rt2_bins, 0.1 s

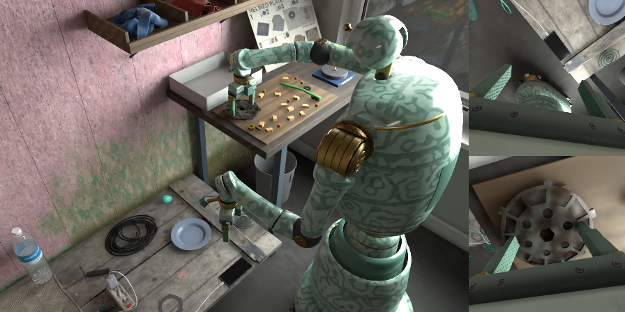R 641 -79 851, 0 0 -100, -15 -99 0, 97. L 422 292 630, 0 0 -100, 47 -88 0, 110. Base. Camera -139 991 1746, 46 -60 -66, -80 -61 0

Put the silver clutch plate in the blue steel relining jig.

0 128 126 137 128 128 128 70 128 128 128 128 128 128 0 128 128 128
